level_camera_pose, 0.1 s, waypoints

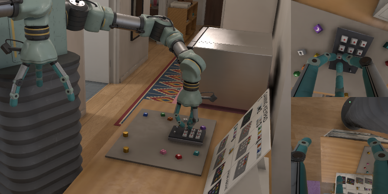R -263 371 893, 0 100 0, 65 0 76, 142, tips 0 -82 147, 71 41 147, -71 41 147. L 187 636 1265, 0 100 0, 47 0 -88, 17, tips 0 16 146, 15 -9 146, -14 -8 146. Base. Camera 690, 1 38 92, 100 -4 0
R434593473500600500565500576142t500500500i500500500m500500500 L547659566500600500547500412017t500500500i500500500m500500500 B500500500

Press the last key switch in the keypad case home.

L547660566500600500547500412009t500495500i496502500m504502500
